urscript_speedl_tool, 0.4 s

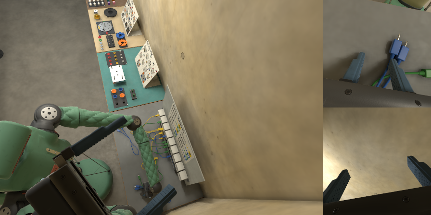R -1 253 46, 76 0 65, 60 36 -71, 110. L -3 1594 37, -49 87 -11, -23 0 97, 46. Base. Camera 2463, 9 89 45, 100 -10 0

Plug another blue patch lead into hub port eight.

speedl(in_tool([0.000, 0.000, 0.001, 0.00, 0.00, 0.00]), a=5) # right
rq_move(0) # right
speedl(in_tool([0.013, -0.002, 0.008, 0.00, 0.00, 0.00]), a=5) # left
rq_move(189) # left
set_base([0.000, 0.000, 0.000])
